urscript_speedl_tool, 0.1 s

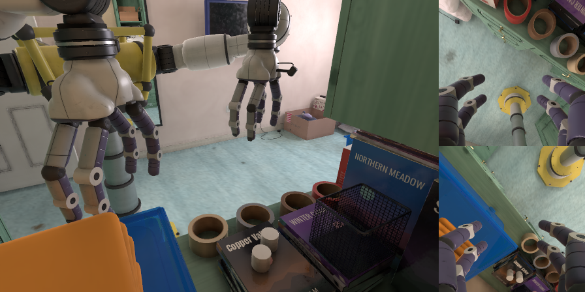R -204 266 401, 2 100 -4, 23 3 97, 144, tips 30 -89 235, 29 81 235, -29 81 235, -29 -81 235. L 117 279 769, -3 100 -3, -56 -4 -83, 145, tips 29 89 235, 29 -81 235, -29 -81 235, -29 81 235. Camera 482, -1 42 91, 100 2 0

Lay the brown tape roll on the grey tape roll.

speedl(in_tool([-0.014, 0.031, 0.004, 0.09, -0.09, -0.70]), a=5) # right
rq_move(94) # right
set_thumb([0.000, 0.027, 0.001]) # right
set_index([0.000, -0.031, 0.000]) # right
set_middle([0.000, -0.031, 0.000]) # right
set_ring([0.000, 0.022, 0.000]) # right
speedl(in_tool([0.105, 0.063, 0.047, -0.06, 0.00, -0.14]), a=5) # left
rq_move(94) # left
set_thumb([0.000, -0.032, 0.000]) # left
set_index([0.000, 0.031, 0.000]) # left
set_middle([0.000, 0.031, 0.000]) # left
set_ring([0.000, -0.031, 0.000]) # left
